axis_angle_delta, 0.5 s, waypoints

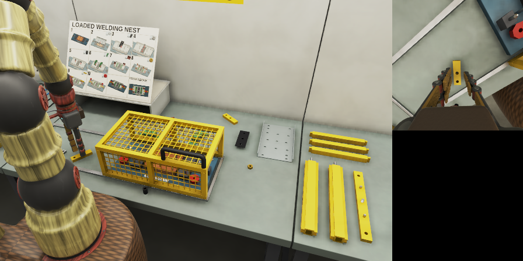R 385 203 863, 0 1 -100, -61 -79 -1, 34. Camera -364 -461 1603, 77 22 -60, 25 -97 -2

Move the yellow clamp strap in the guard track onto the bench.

position: 0.0 0.1 -2.1
